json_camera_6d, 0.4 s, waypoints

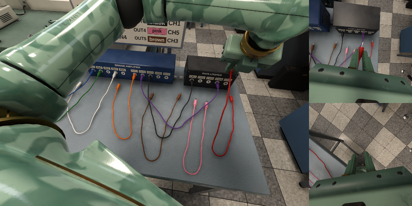R 480 138 294, 25 38 89, 68 59 -44, 23. L 240 -104 410, 15 18 97, 95 24 -19, 12. Base. Head 34 53. Camera 472, 0 -60 -80
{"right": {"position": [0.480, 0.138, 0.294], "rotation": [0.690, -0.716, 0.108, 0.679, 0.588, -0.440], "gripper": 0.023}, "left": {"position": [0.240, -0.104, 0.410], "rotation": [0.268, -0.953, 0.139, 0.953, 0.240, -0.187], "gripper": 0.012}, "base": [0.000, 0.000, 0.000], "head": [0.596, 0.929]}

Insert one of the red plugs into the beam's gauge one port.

{"right": {"position": [0.480, 0.138, 0.294], "rotation": [0.690, -0.716, 0.108, 0.679, 0.588, -0.440], "gripper": 0.023}, "left": {"position": [0.188, -0.143, 0.326], "rotation": [0.337, -0.940, 0.043, 0.917, 0.318, -0.240], "gripper": 0.000}, "base": [0.000, 0.000, 0.000], "head": [0.595, 0.929]}
